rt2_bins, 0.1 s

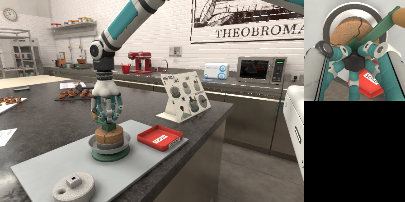R 719 -2 165, -1 0 -100, -32 -95 0, 30, tips 0 -22 146, 22 -6 147, 13 20 148, -14 19 148, -22 -7 148. Camera 229 457 411, 51 -82 -27, -85 -53 -1

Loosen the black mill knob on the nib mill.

0 128 128 128 128 128 164 230 128 128 128 128 128 128 128 128 128 128 128 128 128 128 128
